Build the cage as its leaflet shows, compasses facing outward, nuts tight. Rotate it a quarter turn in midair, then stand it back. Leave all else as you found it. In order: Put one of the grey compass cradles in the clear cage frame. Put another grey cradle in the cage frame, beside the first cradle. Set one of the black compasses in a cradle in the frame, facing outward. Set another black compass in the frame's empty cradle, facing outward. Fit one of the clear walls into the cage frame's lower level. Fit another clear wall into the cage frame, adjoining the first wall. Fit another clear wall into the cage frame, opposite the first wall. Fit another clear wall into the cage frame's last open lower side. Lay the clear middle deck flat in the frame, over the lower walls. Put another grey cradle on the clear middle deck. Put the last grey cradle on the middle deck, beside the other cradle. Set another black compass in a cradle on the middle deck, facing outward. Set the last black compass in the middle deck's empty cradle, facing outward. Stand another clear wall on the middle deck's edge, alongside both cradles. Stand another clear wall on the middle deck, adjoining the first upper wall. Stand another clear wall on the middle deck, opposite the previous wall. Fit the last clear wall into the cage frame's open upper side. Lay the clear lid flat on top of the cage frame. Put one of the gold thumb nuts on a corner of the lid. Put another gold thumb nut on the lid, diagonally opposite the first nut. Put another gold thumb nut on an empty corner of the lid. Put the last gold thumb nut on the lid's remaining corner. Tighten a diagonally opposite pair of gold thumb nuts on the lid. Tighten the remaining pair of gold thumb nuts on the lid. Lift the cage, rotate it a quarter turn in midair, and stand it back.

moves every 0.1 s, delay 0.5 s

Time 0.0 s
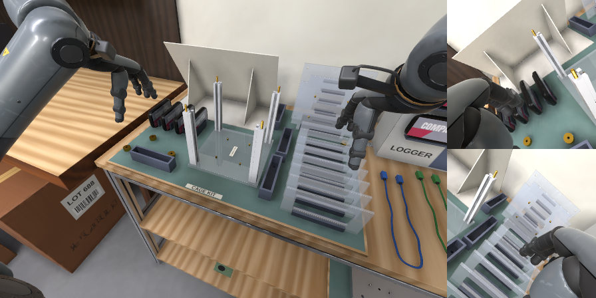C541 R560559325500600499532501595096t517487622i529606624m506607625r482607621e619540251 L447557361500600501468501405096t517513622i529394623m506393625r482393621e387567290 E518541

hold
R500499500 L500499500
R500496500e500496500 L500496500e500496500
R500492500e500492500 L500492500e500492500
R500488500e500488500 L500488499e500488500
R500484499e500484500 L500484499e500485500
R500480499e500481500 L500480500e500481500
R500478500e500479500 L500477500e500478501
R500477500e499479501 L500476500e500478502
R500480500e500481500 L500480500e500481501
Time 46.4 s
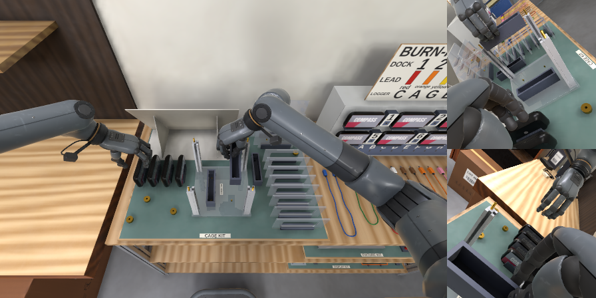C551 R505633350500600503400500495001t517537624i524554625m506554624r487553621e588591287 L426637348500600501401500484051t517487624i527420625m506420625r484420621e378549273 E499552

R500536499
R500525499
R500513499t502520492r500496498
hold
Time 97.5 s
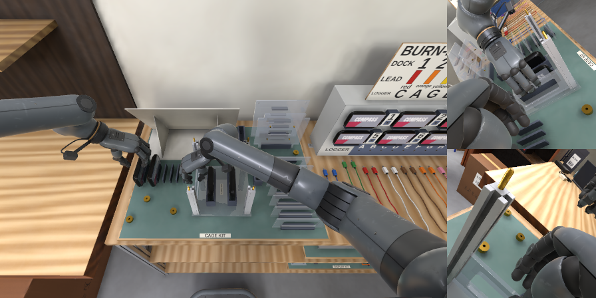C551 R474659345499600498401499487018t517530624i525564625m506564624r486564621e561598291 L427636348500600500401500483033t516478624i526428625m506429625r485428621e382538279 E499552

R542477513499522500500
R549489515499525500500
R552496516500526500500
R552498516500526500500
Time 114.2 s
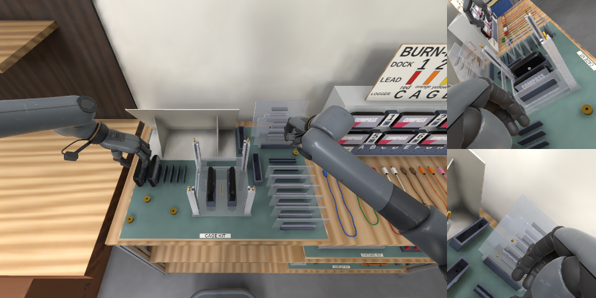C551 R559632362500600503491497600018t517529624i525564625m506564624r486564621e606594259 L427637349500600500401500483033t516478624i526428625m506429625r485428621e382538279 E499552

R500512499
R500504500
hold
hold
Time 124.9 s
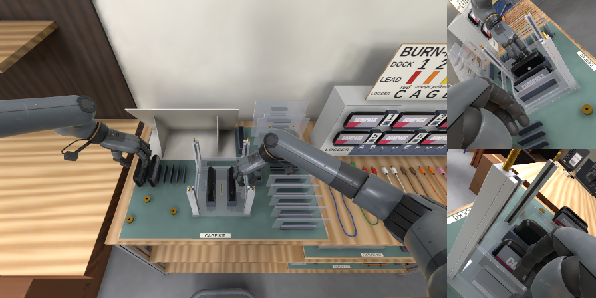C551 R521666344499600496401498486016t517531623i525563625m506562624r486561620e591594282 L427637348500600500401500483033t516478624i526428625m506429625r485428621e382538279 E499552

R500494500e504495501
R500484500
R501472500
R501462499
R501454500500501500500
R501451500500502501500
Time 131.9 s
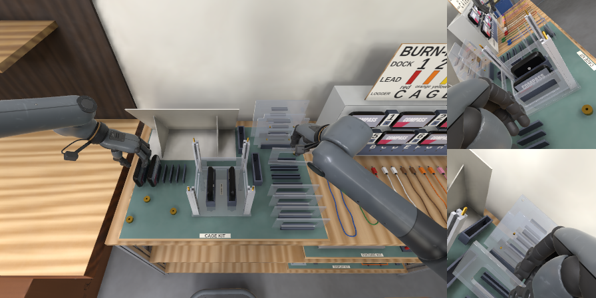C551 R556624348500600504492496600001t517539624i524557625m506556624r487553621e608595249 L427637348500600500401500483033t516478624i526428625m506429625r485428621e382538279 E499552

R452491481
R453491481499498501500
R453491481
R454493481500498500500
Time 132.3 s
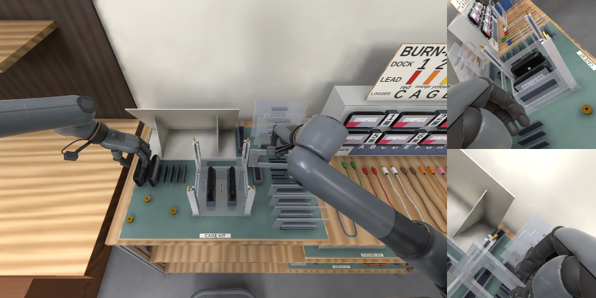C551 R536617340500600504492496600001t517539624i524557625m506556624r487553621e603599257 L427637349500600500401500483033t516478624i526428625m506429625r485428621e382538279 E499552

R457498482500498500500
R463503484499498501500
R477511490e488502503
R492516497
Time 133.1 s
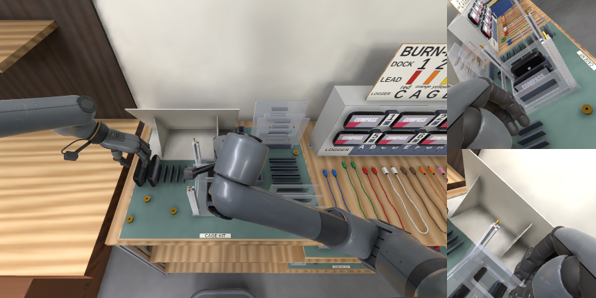C551 R497612325499600503488497599001t517539624i524557625m506556624r487553621e577607275 L427637348500600500401500483033t516478624i526428625m506429625r485428621e382538279 E499552

R500500499
R501504498501499500500
R502508498502499500500
R501506498
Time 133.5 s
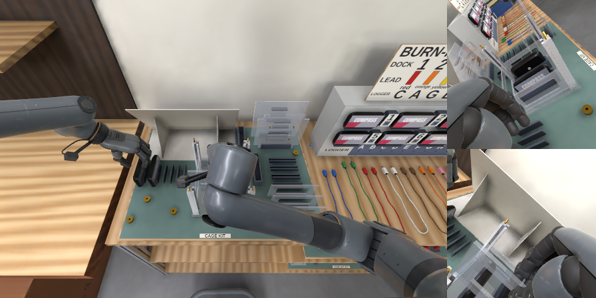C551 R495617324499600502487498599001t517539624i524557625m506556624r487553621e577607274 L426637349500600500401500483033t516478624i526428625m506429625r485428621e382538279 E499552

hold
hold
R500500500
hold
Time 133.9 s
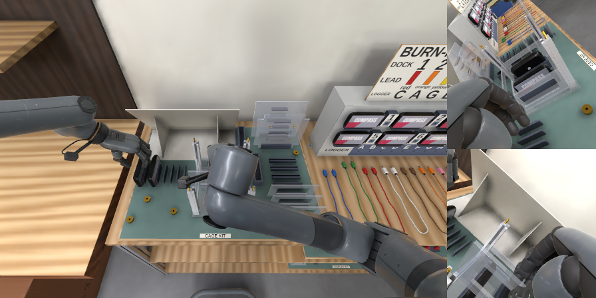C551 R495618324499600503487497599001t517539624i524557625m506556624r487553621e578607273 L427637348500600500401500483033t516478624i526428625m506429625r485428621e382538279 E499552

R500502500
R500505500
R500506500
R500505500
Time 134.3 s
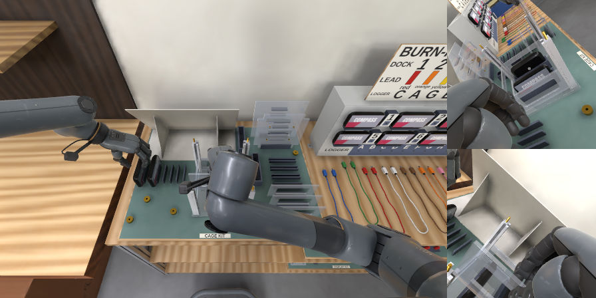C551 R495620323499600504486496599001t517539624i524557625m506556624r487553621e579608272 L427637349500600500401500483033t516478624i526428625m506429625r485428621e382538279 E499552

R500503500
hold
hold
hold
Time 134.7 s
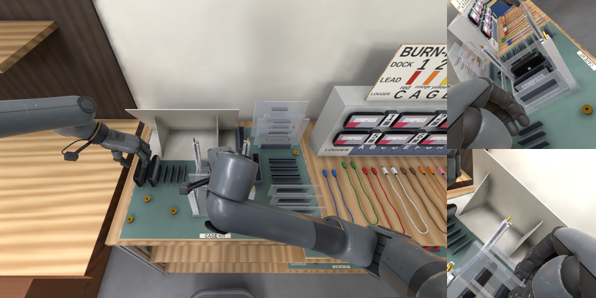C551 R495621323499600504486496599001t517539624i524557625m506556624r487553621e579608272 L427637349500600500401500483033t516478624i526428625m506429625r485428621e382538279 E499552

R501511500500500499500
R500523500t501519492
R500531499
R501534499e508502491
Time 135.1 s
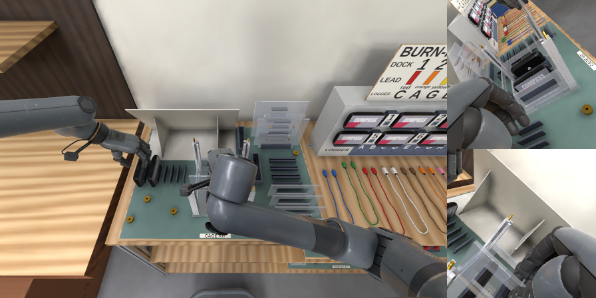C551 R495622323499600504486496599001t517539624i524557625m506556624r487553621e580608271 L427637348500600500401500483033t516478624i526428625m506429625r485428621e382538279 E499552

R501535500e507501491
R501536500e505502491
R501536500e503502491
R500536500e502503492
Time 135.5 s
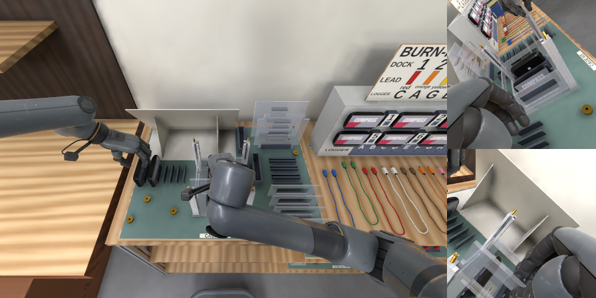C551 R495629323500600504486496599001t517539624i524557625m506556624r487553621e580608270 L427637348500600500401500483033t516478624i526428625m506429625r485428621e382538279 E499552

R500535500e500503493
R501534500e499503493
R501529499e499503495
R501523500e499502496
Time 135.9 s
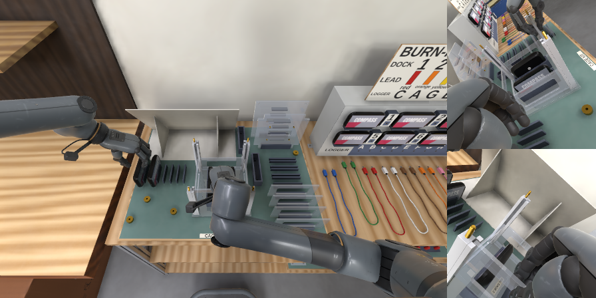C551 R495645323500600504486496599001t516539623i524557625m506556624r487553621e583609266 L427637349500600500401500483033t516478624i526428625m506429625r485428621e382538279 E499552

R501516500e499501498
R501511500
R501506500t502518493
hold
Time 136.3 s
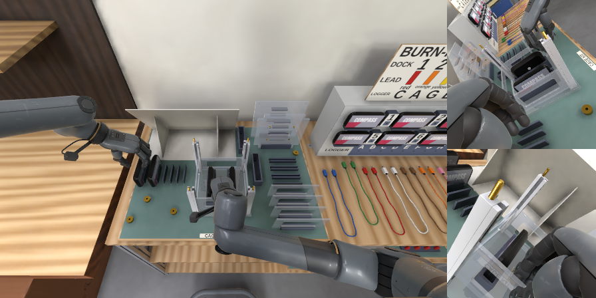C551 R495660323500600504486496599001t516539623i524557625m506556624r487553621e583611262 L427637349500600500401500483033t516478624i526428625m506429625r485428621e382538279 E499552

hold
Rt501509497i500494498m500497499r500499499
Rt499500500i500499500m500499500r500499500
Rt500499500i500501500m500501500r500501500
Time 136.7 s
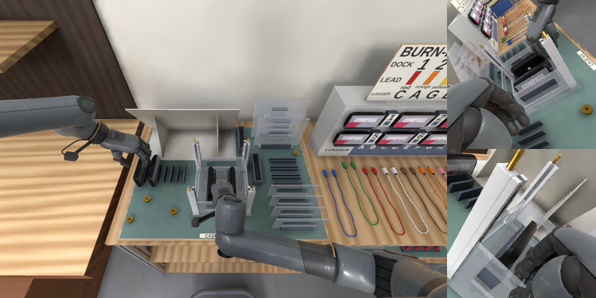C551 R496666323499600504486496599001t516539623i524557625m506556624r487553621e582611261 L427637349500600500401500483033t516478624i526428625m506429625r485428621e382538279 E499552

Rt500499500i500502500m500502500r500502500
Rt500499500i500502500m500503500r500503500
Rt500498500i500503500m500503500r500503500
Rt500492500i501506500m500506500r499509500
Ri500504500
Rt500495500
hold
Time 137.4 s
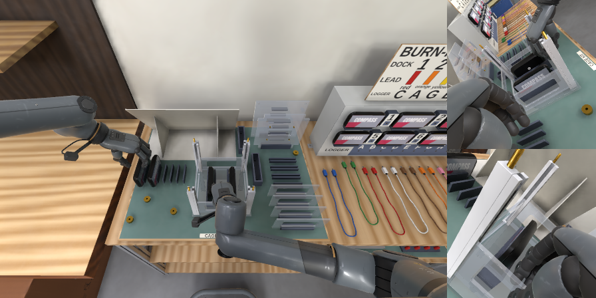C551 R496666323500600504486496599005t517537624i525559625m506557625r487555620e582611261 L427637349500600500401500483033t516478624i526428625m506429625r485428621e382538279 E499552

hold
hold
hold
hold
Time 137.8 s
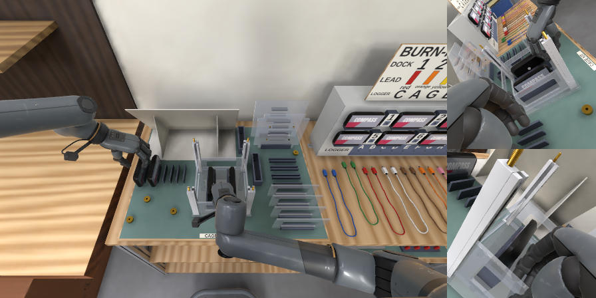C551 R496667323500600504486496599017t517530624i525564625m506563625r486563620e582611261 L427637348500600500401500483033t516478624i526428625m506429625r485428621e382538279 E499552

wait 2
R500494500
R500483500
R500470500
R500457500
R502450501500498498500t500499500i500501500m500502500r500502500e503493513
R506448503500495494500e503489521
R510454506500490488500t500496500i500504500m500504500r500504500
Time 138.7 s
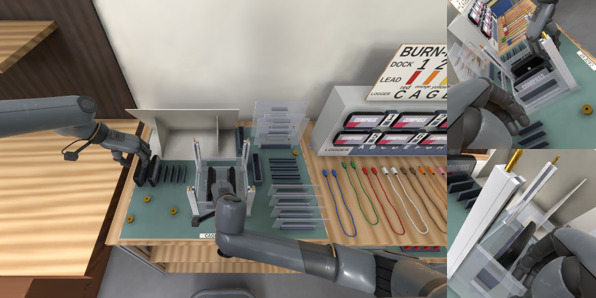C551 R495664323499600504486496599018t517529624i525564625m506564625r486564621e582611261 L427637349500600500401500483033t516478624i526428625m506429625r485428621e382538279 E499552

R514462508500485483500
R517470510500481480500t500496500i500504500m500504500r500503500
R519478510500480479500t500496500i500504500m500504500r500504500
R520482510501479478500
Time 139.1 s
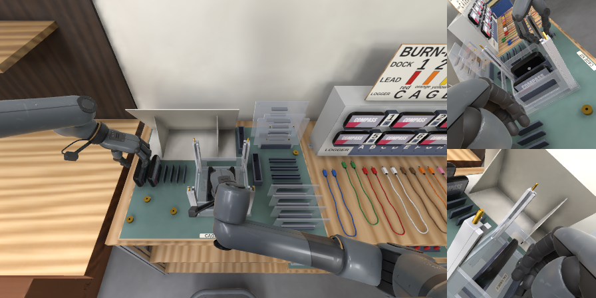C551 R496646324501600504484496599019t517529624i525565625m506565625r486565621e584610264 L427637349500600500401500483033t516478624i526428625m506429625r485428621e382538279 E499552

R520484510501480479500t500495500i500505500m500505500r500505500
R520484510501480479500i500503500m500503500r500503500
R520485509500480478500t500493500i501506500m500506500r499506500e511472518
R520486510500479478500t500497500i500502500m500503500r500502500
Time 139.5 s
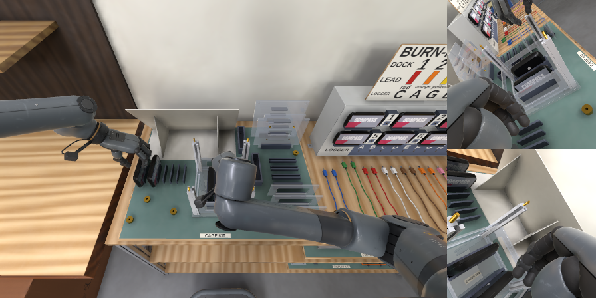C551 R504630327525596508461503592028t517525624i526569625m506569625r485569621e586602275 L427637348500600500401500483033t516478624i526428625m506429625r485428621e382538279 E499552

R521489512501479478500t500493500i501506500m500507500r499506500
R521493514501480479500t500497500i500503500m500503500r500503500
R522497516501480479500t500493500i501507500m500507500r499507500
R522501519501480478500t500498500i500503500m500502500r500503500
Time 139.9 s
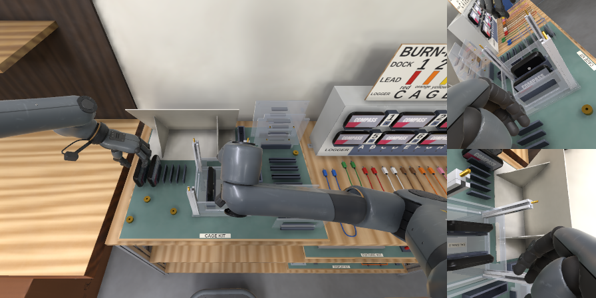C551 R513623332550584521438518576038t516520624i526574625m506574625r485574621e590592284 L427637349500600500401500483033t516478624i526428625m506429625r485428621e382538279 E499552

R522505521501480478500t500493500i501507500m500507500r499507500
R523508523501479479500t500496500i500503500m500503500r500503500
R523512525501479479500t500492500i501507500m500507500r499507500
R524517527501480478500t501496500i500504500m500504500r500504500
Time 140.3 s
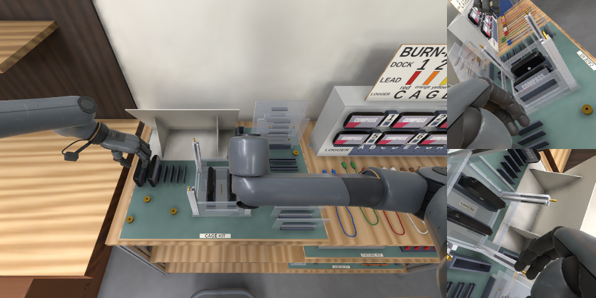C551 R523618338565564540427541554049t516514624i527580625m506580625r484580621e596581289 L427637349500600500401500483033t516478624i526428625m506429625r485428621e382538279 E499552

R524520530501480478500t501493500i501507500m500507500r499507500
R524523532500479479500m500505500
R524525533501479479500t500493500i501507500m500507500r499507500
R525526533501479479500t500495500m500505500
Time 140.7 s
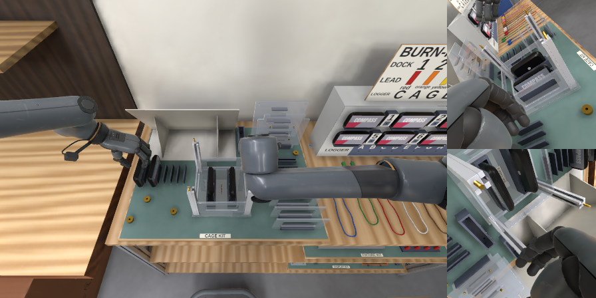C551 R534620349567541562430564532062t516507624i527586625m506586625r484586621e601572290 L427637348500600500401500483033t516478624i526428625m506429625r485428621e382538279 E499552

R526526534501479479500t500494500i501506500m500506500r499506500
R525525534501480479500t500495499i500505500m500506500r499506500
R525525533500480479500t500495499i500504499m500506500r500506500
R522522530500481481500t500495499i500503499m500505500r500505500e495498506
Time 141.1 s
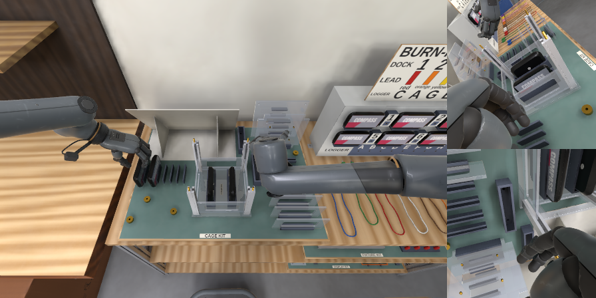C551 R544629363554521581448584513077t517500624i528594625m506594625r483594621e603567289 L427637349500600500401500483033t516478624i526428625m506429625r485428621e382538279 E499552

R518519525500484484500t500496499i500504499
R514515519500488488500t500497499i501505498m500503500r500503500
R510510514500491492500
R506506508500495495500
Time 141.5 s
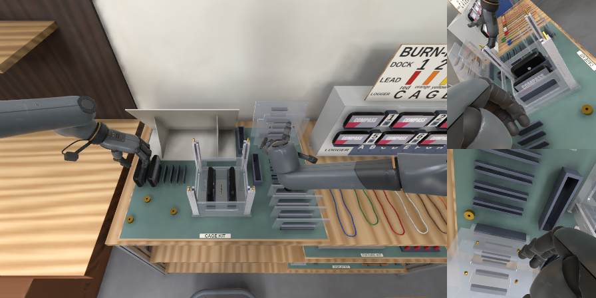C551 R554640378531505595476597502092t517493623i529602625m506602625r482602621e603566290 L427637349500600500401500483033t516478624i526428625m506429625r485428621e382538279 E499552

R503502503500498498500
hold
hold
hold
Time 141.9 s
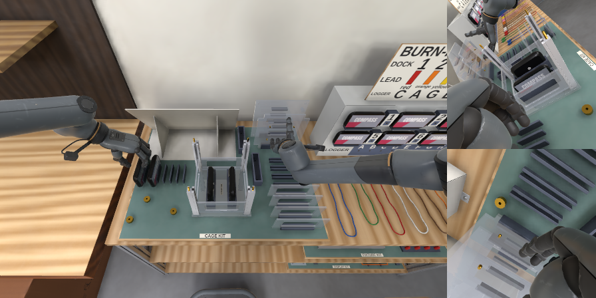C551 R561647388510501599498600499096t517487622i529605624m506606625r482607621e601567292 L427637348500600500401500483033t516478624i526428625m506429625r485428621e382538279 E499552

hold
hold
R500500508
R500501517
R499501522
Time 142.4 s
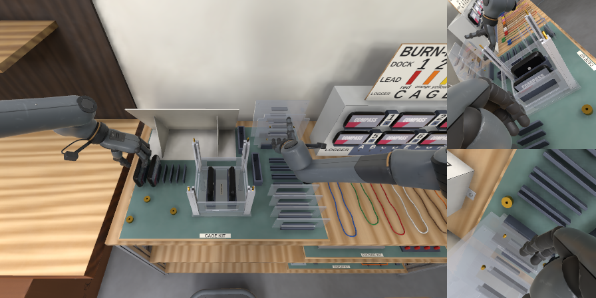C551 R562648390507501600501600499096t517487622i529606623m506607625r482607621e600567293 L427637349500600500401500483033t516478624i526428625m506429625r485428621e382538279 E499552

R500501522499500500500
R500500520 L500500500
R500500516
R500499509
hold
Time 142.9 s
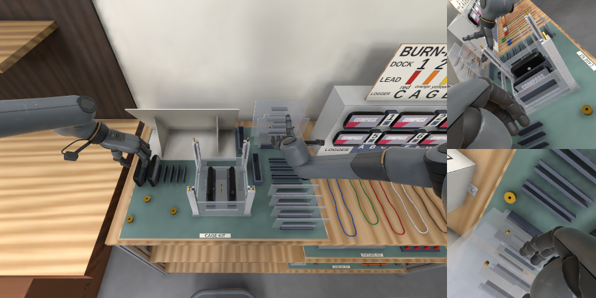C551 R562648395507500600501600500096t517487622i529606623m506607625r482607621e598568294 L427637349500600500401500483033t516478624i526428625m506429625r485428621e382538279 E499552

hold
Rt500505502i499492502m500497500r500497500
Rt500507502i499490502m500495500r500495500
Ri499492501r500495500
